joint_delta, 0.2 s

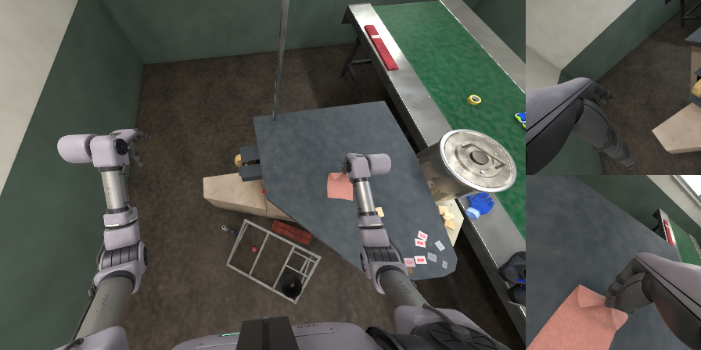R joints 11 21 86 16 -71 10, 503 -425 1059, -19 4 -98, 96 -19 -19, 0, tips 13 36 126, 20 48 125, 5 50 126, -11 47 122, -28 49 109. L joints 26 26 93 25 -82 1, 592 425 1236, 0 0 -100, -100 0 0, 96, tips 15 12 123, 26 -105 124, 5 -106 125, -16 -106 122, -40 -102 103. Torso joints 746. Base. Camera 216 -5 1834, 36 -3 -93, -9 -100 0

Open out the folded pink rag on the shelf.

R602474339490495451500t503517495i499493498m500495497r500500500l500500500 L500501500502500500500 B500500500
